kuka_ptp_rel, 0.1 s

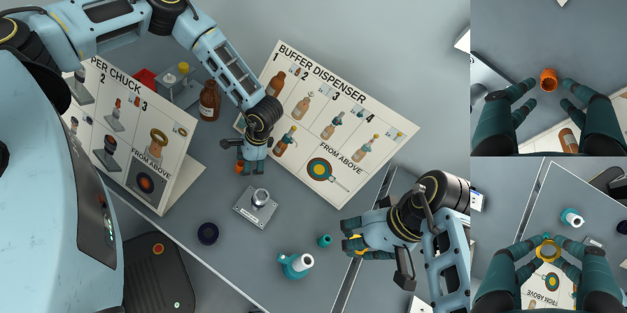R joints 115 41 -119 89 -71 78 76, 524 -221 201, 0 0 -100, -83 56 0, 14, tips 19 -15 129, 19 15 129, -19 15 130, -19 -15 129. L joints 93 26 -118 92 -87 63 138, 472 98 36, -1 0 -100, 29 96 0, 38, tips 19 27 131, 19 -27 131, -19 -27 131, -19 27 131. Torso joints 705. Base. Camera 196 -196 695, 32 42 -85, 89 -44 12

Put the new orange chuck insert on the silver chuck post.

R: GRIP(0.0)
R: SET_ring({ring_x 0.0, ring_y 0.0, ring_z -1.0})
L: PTP_REL {A1 -0.08, A2 -0.04, A3 -0.01, A4 -0.10, A5 -0.03, A6 -0.05, A7 -0.03}
